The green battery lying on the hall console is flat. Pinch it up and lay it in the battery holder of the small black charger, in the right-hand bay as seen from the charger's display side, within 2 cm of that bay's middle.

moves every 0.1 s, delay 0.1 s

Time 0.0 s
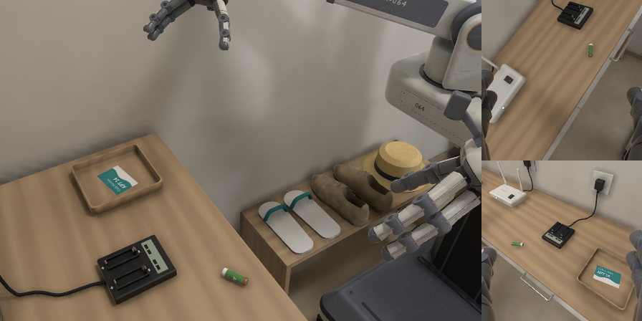C540 R479581438468546417406497534126t500425646i512574647m488574647e522559485 L548589336430571508541530586126t500575645i512426647m488426647e610555345

R501499500 L501499500
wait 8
R501499499t500501500i500499500m500499500
R503502491t500509500i500491500m500491500
R506507480502498501500t500512500i500488500m500488500
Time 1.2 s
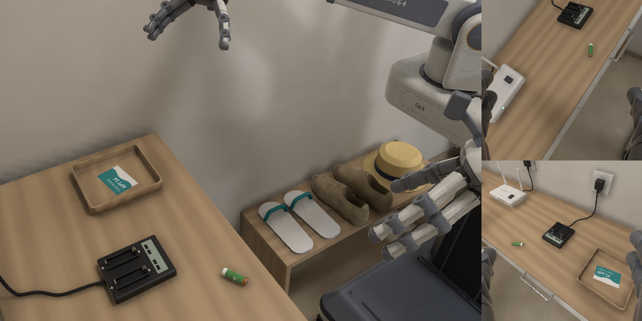C540 R479581438468546417406497535126t500425646i512573647m488573647e522559485 L548589336430571508541530586126t500575645i512426647m488426647e610555345

R510513469505495502500t500511500i500489500m500489500
R511519462509492504500t500508499i500490499m500490499
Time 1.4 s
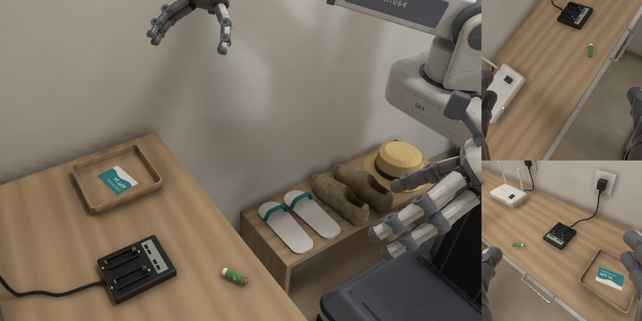C540 R480583434469547417406497533115t500433646i512565647m488565647e523560481 L548589336430571508541530586126t500575645i512426647m488426647e610555345

R511524458513487506500t500506500i500489500m500489500
R512527456516482508500t500506500i500489500m500489500
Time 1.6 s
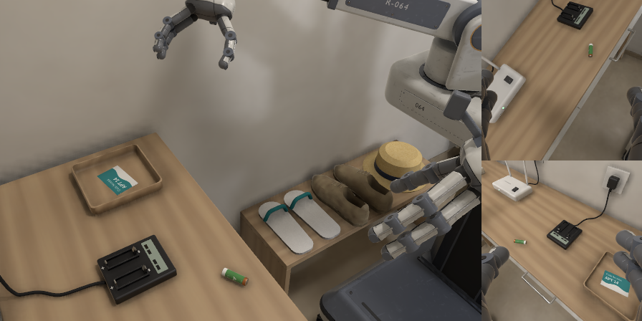C540 R483589424473553419404490526100t500440646i512557647m488557647e523562470 L548589336430571508541530586126t500575645i512426647m488426647e610555345

R512529456517479508500t500506500i500488500m500488500
R511531457516478508500t500507500i500489496m500489496
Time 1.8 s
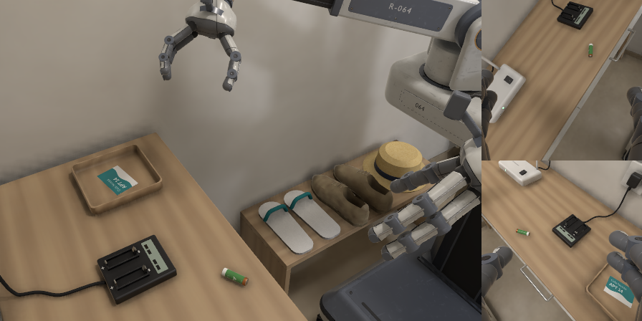C540 R485593417479559422402484514093t500442646i512552647m488552647e522563465 L548589336430571508541530586126t500575645i512426647m488426647e610555345

R510532459515478508500t500508500i500489491m500489491
R511532460513477510500t500509500i500487485m500487485
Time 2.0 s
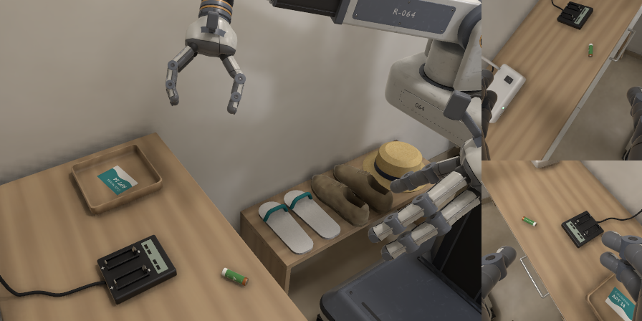C540 R487602406489569428403476492078t500447646i512543645m488543645e518566451 L548589336430571508541530586126t500575645i512426647m488426647e610555345

R511532461510478514500t500509497i500489488m500489488
R511532463507479517500t500509493i500490493m500490493
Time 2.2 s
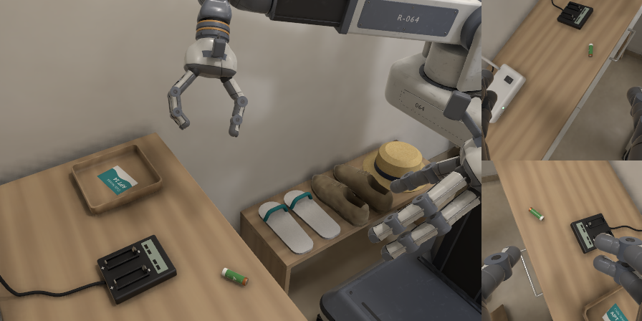C540 R489608400494573432406472478068t500451646i512536638m488536638e517567446 L548589336430571508541530586126t500575645i512426647m488426647e610555345

R511533464505478518500t500509489i500497497m500497497
R511535464506477517500t500512487i500496499m500496499
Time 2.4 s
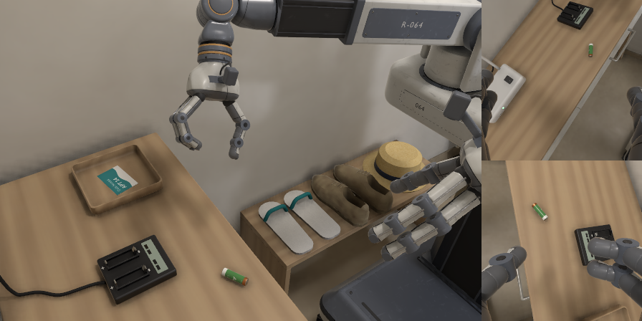C540 R491615392495576436415463462055t500458643i512530632m488530632e518572438 L548589336430571508541530586126t500575645i512426647m488426647e610555345

R511537464508477513500t500510490
R510538464510476508500t500508495i500498500m500498500
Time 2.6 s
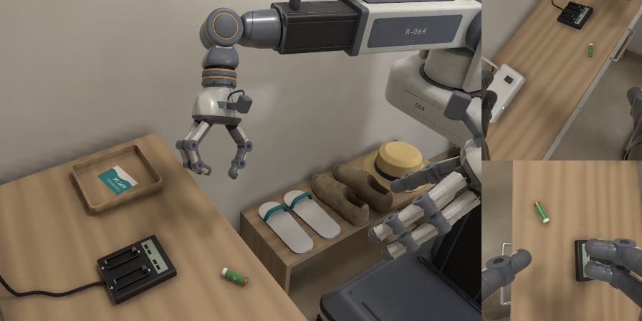C540 R493623384496579438428455447046t500465635i512528631m488528631e519577430 L548589336430571508541530586126t500575645i512426647m488426647e610555345

R509539466513478499500t500499504i500496499m500496499
R508539468515481492500t500494503i500499500m500499500
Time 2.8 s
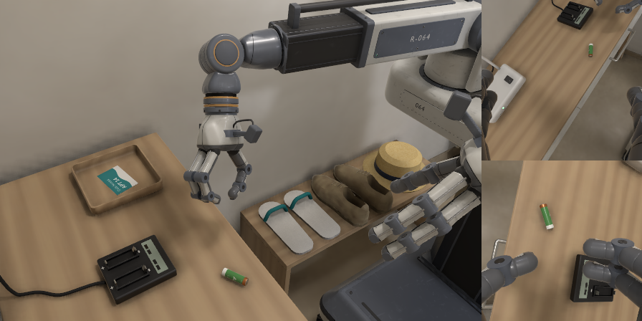C540 R496631377501583444442455432038t500471630i512526631m488526631e518582421 L548589336430571508541530586126t500575645i512426647m488426647e610555345

R508537472514487489500t500499498i500501500m500501500
R507535477512492488500t500502496
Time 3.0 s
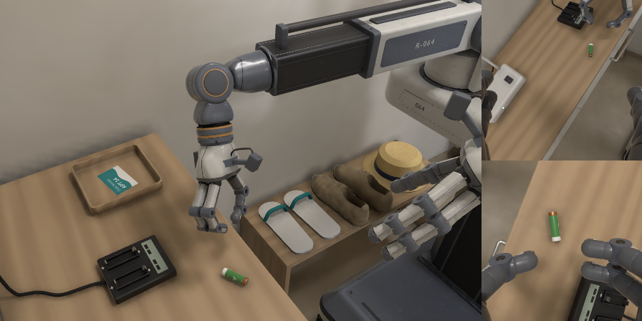C540 R498640370513588454450466420039t500468633i512524630m488524630e512586409 L548589336430571508541530586126t500575645i512426647m488426647e610555345

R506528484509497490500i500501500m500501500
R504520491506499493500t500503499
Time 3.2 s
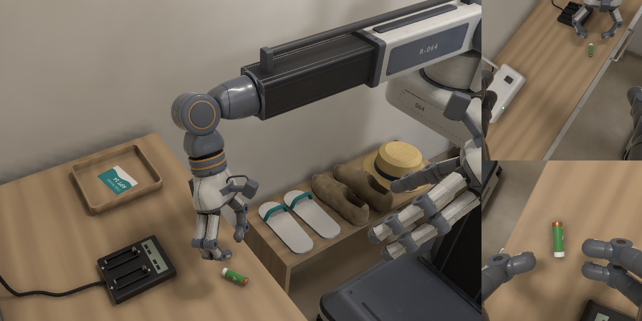C540 R500650364526590465453480414039t500469630i512526630m488526630e505594397 L548589336430571508541530586126t500575645i512426647m488426647e610555345

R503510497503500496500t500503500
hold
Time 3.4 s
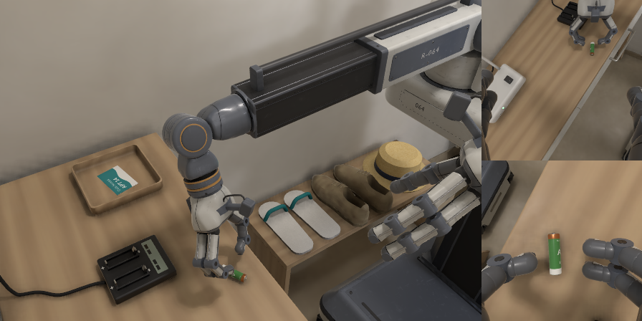C540 R500653363529590468453485413039t500470629i512526630m488526630e504596395 L548589336430571508541530586126t500575645i512426647m488426647e610555345

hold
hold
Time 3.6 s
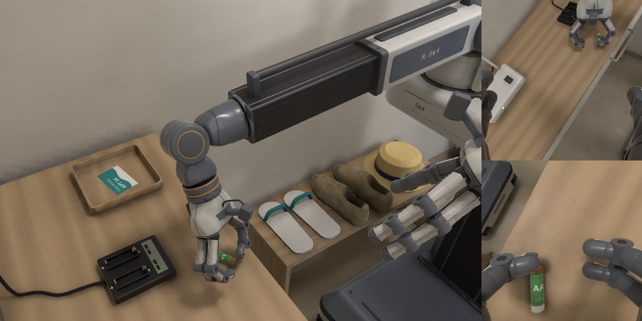C540 R501654362530590469453486413037t500472629i512526630m488526630e503597394 L548589336430571508541530586126t500575645i512426647m488426647e610555345

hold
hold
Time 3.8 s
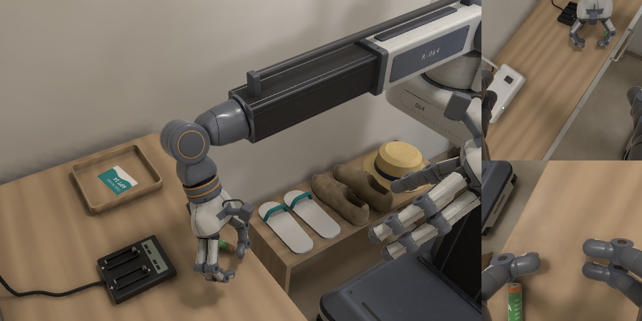C540 R501654362530590469453486413036t500473629i512526630m488526630e503597394 L548589336430571508541530586126t500575645i512426647m488426647e610555345

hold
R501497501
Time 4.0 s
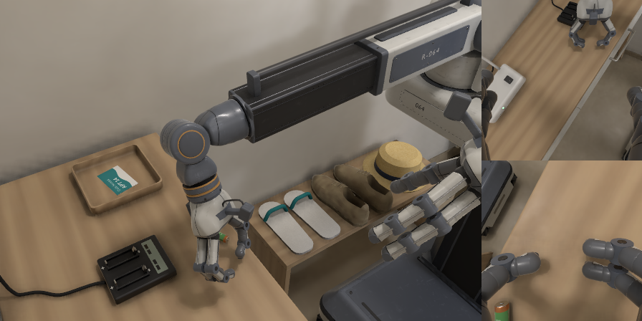C540 R500654362530590469453486413036t500473629i512526630m488526630e503597394 L548589336430571508541530586126t500575645i512426647m488426647e610555345

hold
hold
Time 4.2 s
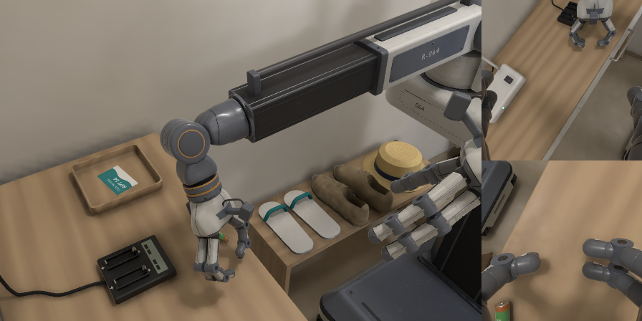C540 R501653363530590469453486413036t500473629i512526630m488526630e503597394 L548589336430571508541530586126t500575645i512426647m488426647e610555345

hold
R497496509499500502500
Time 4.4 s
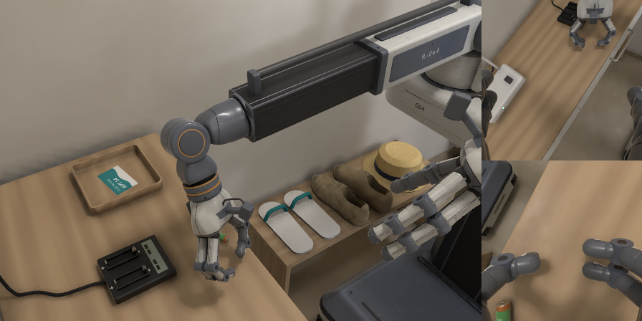C540 R501653363530590469453486413036t500473629i512526630m488526630e503597394 L548589336430571508541530586126t500575645i512426647m488426647e610555345

R494493520498501503500
R490493532497501503500
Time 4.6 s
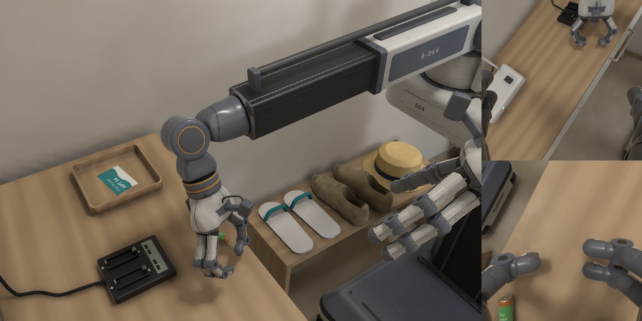C540 R499653365529590468453484413036t500473629i512526630m488526630e503596396 L548589335430571508541530586126t500575645i512426647m488426647e610555345

R487495540498502503500
R486500542500502501500
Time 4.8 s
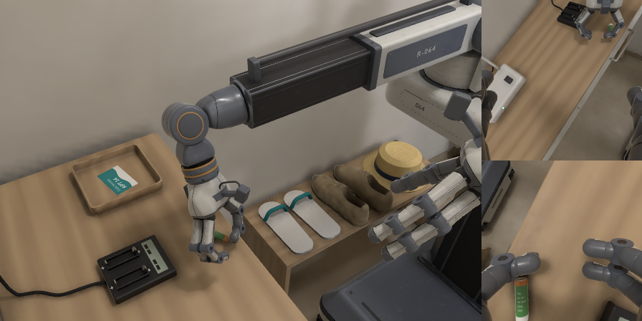C540 R496651374526590466452481415036t500473629i512526630m488526630e503595407 L548589336430571508541530586126t500575645i512426647m488426647e610555345

R488505538502502499500
R492510526502501497500
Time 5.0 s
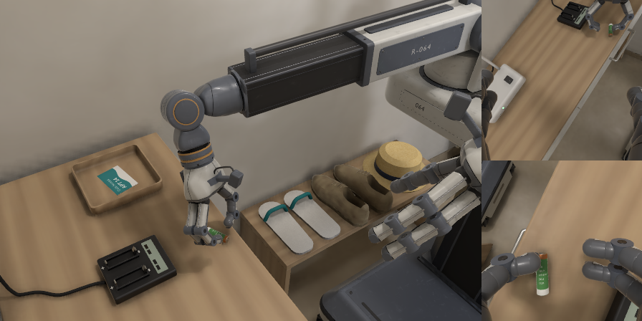C540 R494652381526590466451482415036t500473629i512526630m488526630e502595410 L548589336430571508541530586126t500575645i512426647m488426647e610555345

R496512514502500497500
R499508506
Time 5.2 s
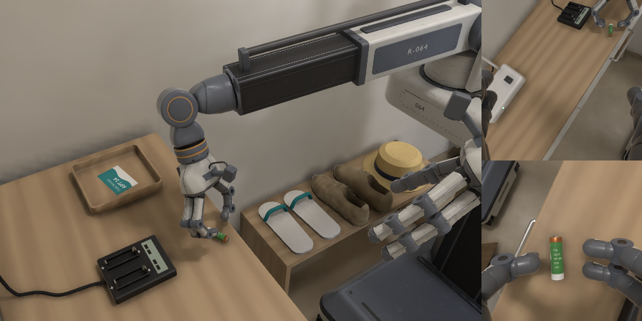C540 R492655386528590467450485415036t500473629i512526630m488526630e498598415 L548589336430571508541530586126t500575645i512426647m488426647e610555345

hold
hold
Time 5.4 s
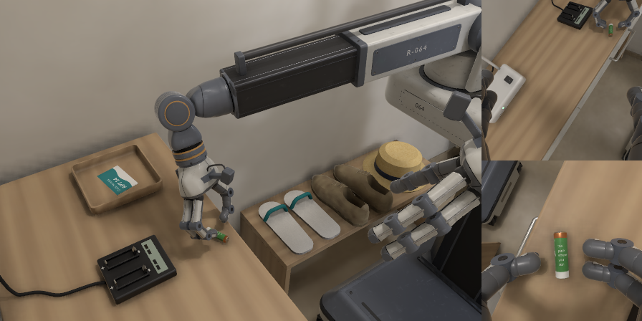C540 R492656386528590468450485415036t500473629i512526630m488526630e498599416 L548589336430571508541530586126t500575645i512426647m488426647e610555345

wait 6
R501500499t500504500i500496500m500496500
R501502499500500499500
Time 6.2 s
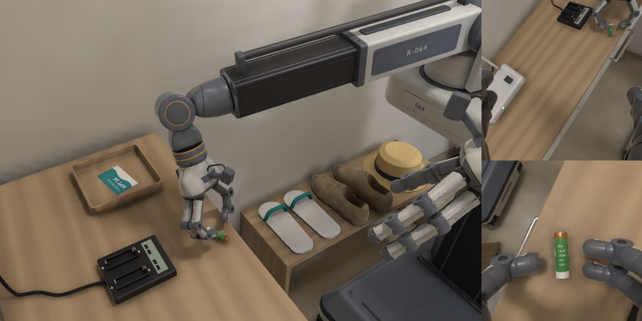C540 R492656386528590468450485415036t500473629i512526630m488526630e498599415 L548589336430571508541530586126t500575645i512426647m488426647e610555345

R501503499t500499500i500500501m500500501
R500504500499500498500t500502498i500498499m500498499
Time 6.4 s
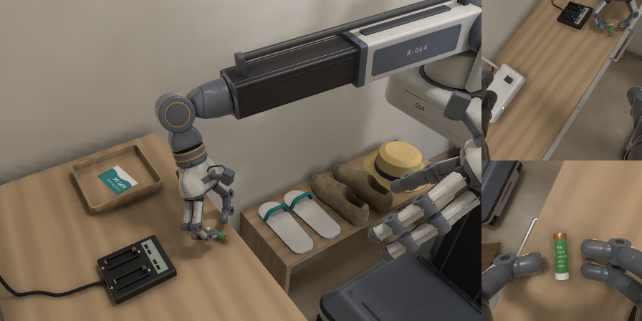C540 R492657386529590468450486415031t500475630i512523630m488523630e498600415 L548589336430571508541530586126t500575645i512426647m488426647e610555345

R500504500t500502500i500498500m500498500
R500504500t500502499i500497499m500497499
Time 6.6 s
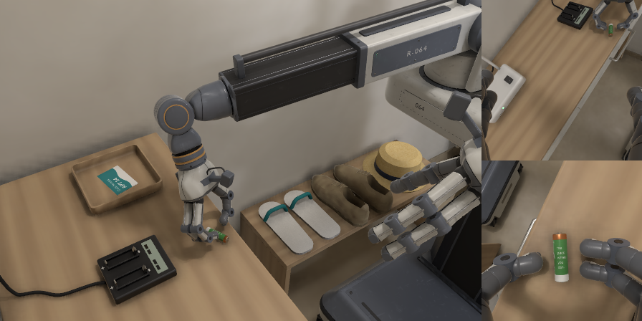C540 R492658386530590467450486415032t500475629i512523631m488523631e497601415 L548589336430571508541530586126t500575645i512426647m488426647e610555345

R501504500500499500500t500505498i500495498m500495498
R501504500t500501500i500499500m500499500
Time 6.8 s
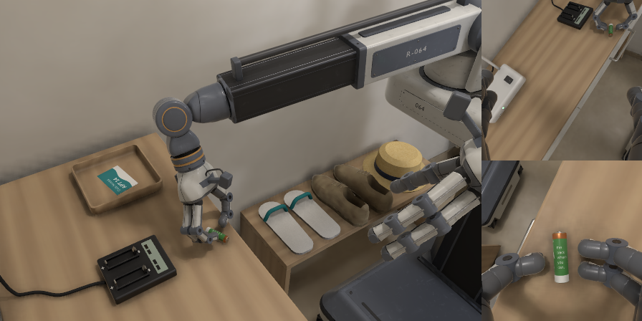C540 R492659386530589467450486415027t500477629i512521630m488521630e496602415 L548589336430571508541530586126t500575645i512426647m488426647e610555345

R501504500t500503500i500498500m500498500
R501504500t500498502i500502502m500502502
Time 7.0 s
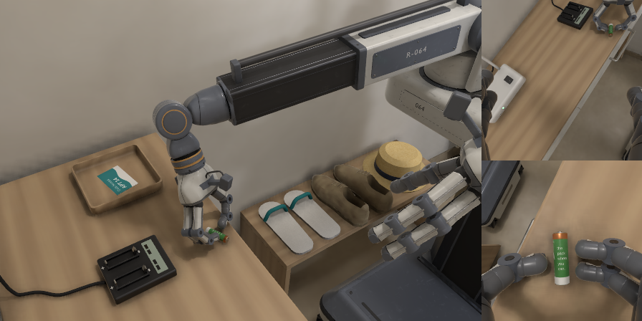C540 R492660386531589467450486414024t500479628i512520629m488520629e496603415 L548589336430571508541530586126t500575645i512426647m488426647e610555345

R501504501i500502501m500502501
R500504501
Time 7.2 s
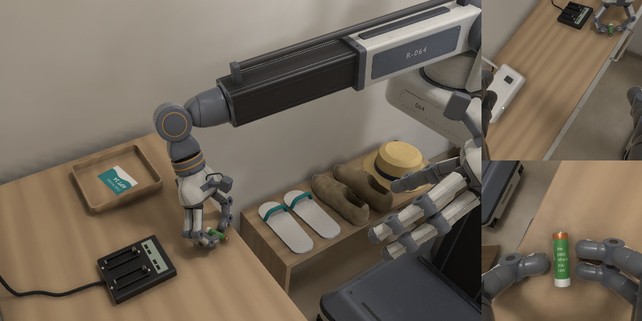C540 R492661386531589467450486414024t500479629i512520630m488520630e496604415 L548589336430571508541530586126t500575645i512426647m488426647e610555345

R500499500
R500498500m500502502
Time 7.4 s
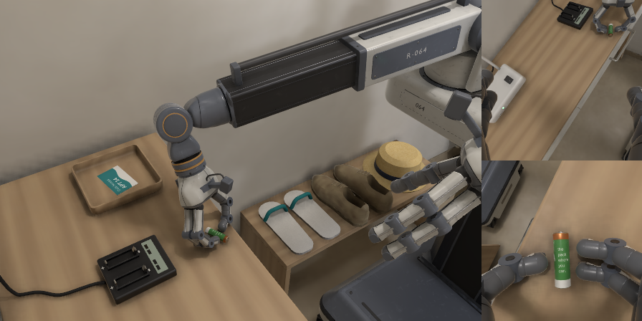C540 R492661386531589467450486414025t500479628i512521631m488520629e496604415 L548589336430571508541530586126t500575645i512426647m488426647e610555345

Rm500502502
R501499501t500498501
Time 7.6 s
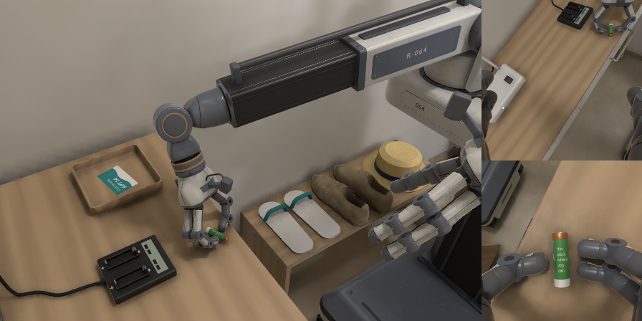C540 R492661385531589468450486414026t500478629i512521631m488521630e496604415 L548589336430571508541530586126t500575645i512426647m488426647e610555345

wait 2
Rt500505500i500495500m500495500
hold
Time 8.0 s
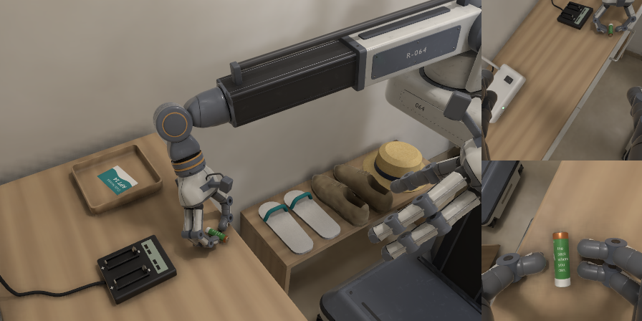C540 R492661386531589467450486414027t500477629i512521631m488521631e496604415 L548589336430571508541530586126t500575645i512426647m488426647e610555345

Rt500505500i500495500m500495500
Rt500503500i500495500m500495500
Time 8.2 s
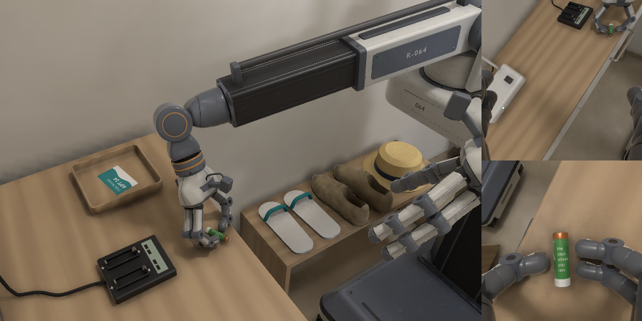C540 R492661386531589467450486414021t500480629i512518631m488519631e496604415 L548589336430571508541530586126t500575645i512426647m488426647e610555345

Rt500502500i500495500m500495500
Rt500503500i500495500m500495500
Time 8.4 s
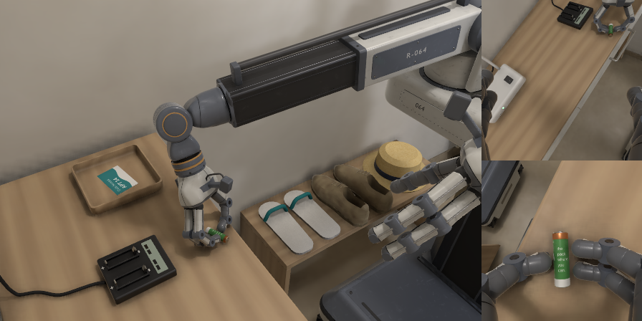C540 R492661386531589467450486414016t500483630i512515631m488516630e496604415 L548589336430571508541530586126t500575645i512426647m488426647e610555345

Rt500503500i500495500m500495500
Rt500504500i500495500m500496501
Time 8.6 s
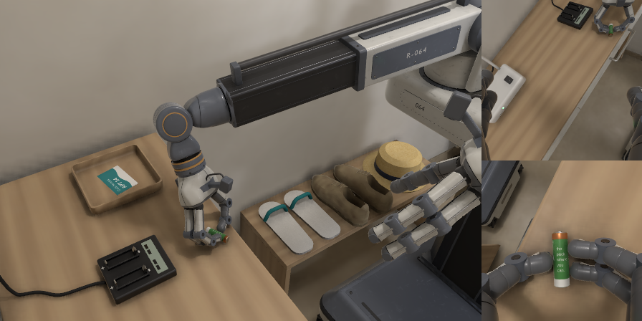C540 R492661386531589467450486414013t500484630i512513631m488514630e496604415 L548589336430571508541530586126t500575645i512426647m488426647e610555345

Rt500501500i500495500m500496501
Rt500501499i500499499m500499500
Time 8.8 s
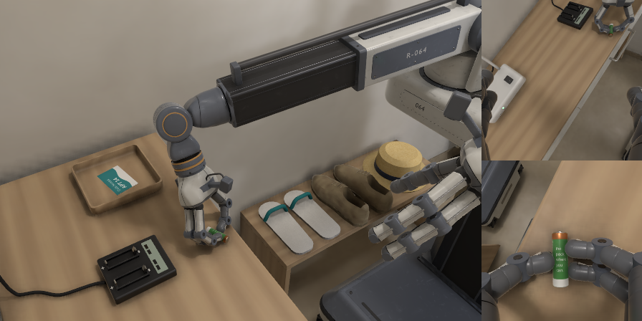C540 R492661386531589467450486414009t500485630i512511631m488512630e496603415 L548589336430571508541530586126t500575645i512426647m488426647e610555345

Rt500503497i500497497m500498498
Rt500506496i500496497m500497498
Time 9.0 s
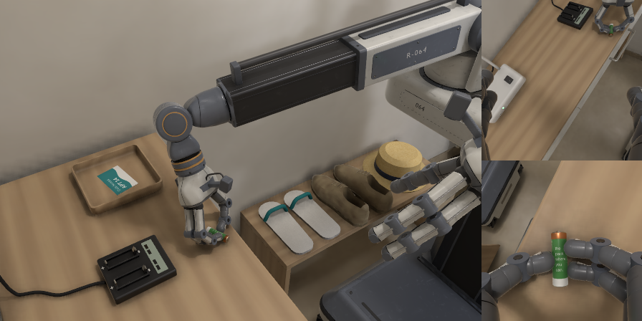C540 R492661386530589467450486414009t500485630i512510632m488512631e496603415 L548589336430571508541530586126t500575645i512426647m488426647e610555345

R500497501t500505497i500496497
R499490500t500506497i500494497m500496498
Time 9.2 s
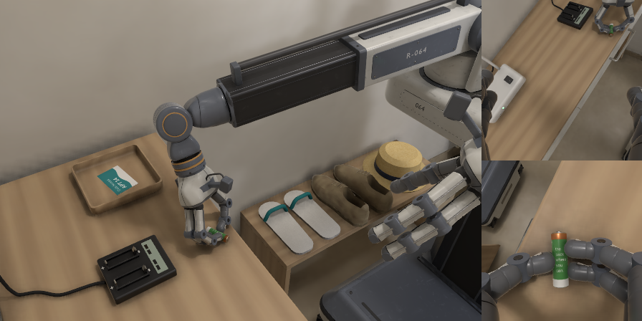C540 R492661386531589467450486414009t500486629i512511631m488512630e496603415 L548589336430571508541530586126t500575645i512426647m488426647e610555345

R496482499499504501500t500504498i500496498m500497499
R490476496499511503500
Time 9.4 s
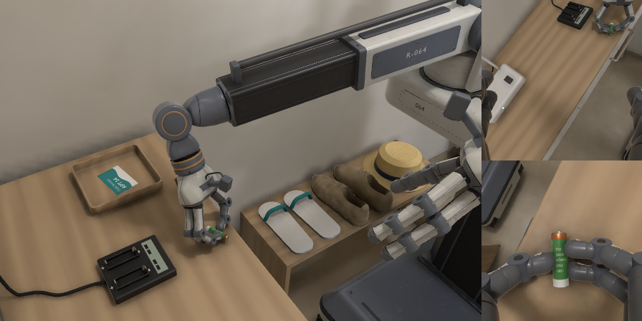C540 R492660386531589467450486414009t500486629i512511631m488512630e496602415 L548589336430571508541530586126t500575645i512426647m488426647e610555345

R485476495500519502500
R483480494502525498500
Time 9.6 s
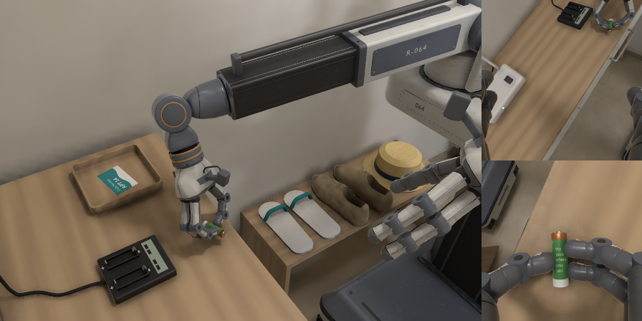C540 R490655385527590465445484418009t500485629i512511631m488512630e497598416 L548589336430571508541530586126t500575645i512426647m488426647e610555345

R483485494503528495500
R482488493503529493500i500495498
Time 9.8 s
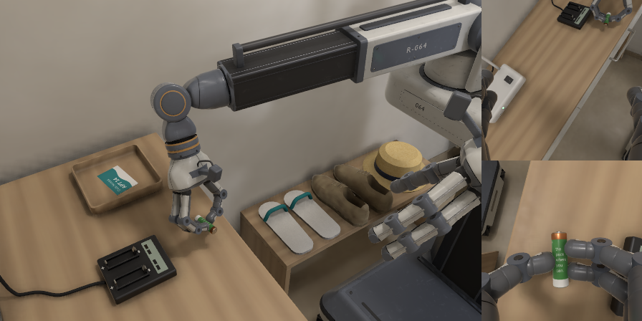C540 R486651384521590462431486429009t500485629i512511631m488512630e496595416 L548589336430571508541530586126t500575645i512426647m488426647e610555345

R482490493503529492500t500505497i500495497m500496498
R481492493503528493500i500494497
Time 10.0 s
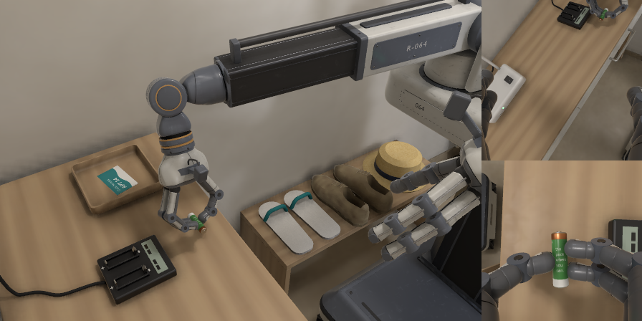C540 R482649382517590460417491445009t500485629i512511631m488512630e495593416 L548589336430571508541530586126t500575645i512426647m488426647e610555345

R482493493503529495500
R483494493503529499500
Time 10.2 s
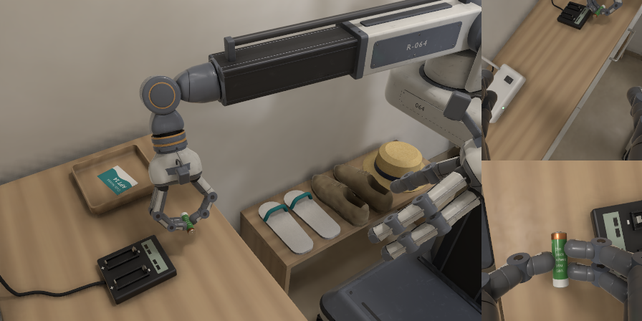C540 R477647380513590458405499468008t500485629i512510631m488511630e492591414 L548589336430571508541530586126t500575645i512426647m488426647e610555345

R485495493504529502500t500504498i500496497m500497499
R486496494504530503500i500495497
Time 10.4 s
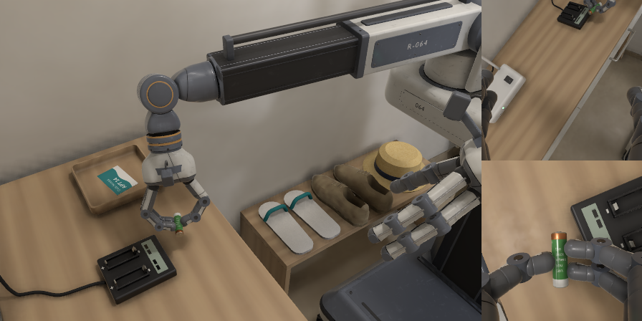C540 R474646379507591458401500484008t500485629i512510631m488511630e493590414 L548589336430571508541530586126t500575645i512426647m488426647e610555345

R485497494504530503500t500505498
R485497493504530502500t500504498
